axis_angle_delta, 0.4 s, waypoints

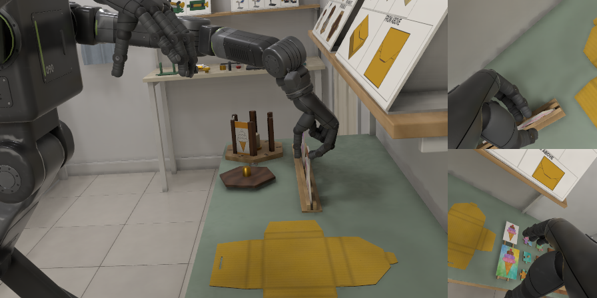R 360 -332 1162, 0 0 -100, 97 -26 0, 96, tips 15 -12 123, 21 106 124, 4 106 125, -13 107 122, -28 104 102. L 609 -11 900, -26 0 -97, -97 1 26, 14, tips 15 -16 124, 20 -45 119, 4 -47 118, -9 -38 59, -21 -38 54. Camera 522 -1020 1259, -10 95 -31, 99 7 -9

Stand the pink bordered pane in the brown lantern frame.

right position: 0.0 0.0 0.0
left position: 0.2 0.0 -2.7; rotation: 0.24 -0.91 0.34 0.1; gripper: 1.5; thumb: 0.0 0.0 0.0; index: 0.0 0.0 0.0; middle: 0.0 0.0 0.0; ring: 0.0 0.0 0.0; little: 0.0 0.0 0.1
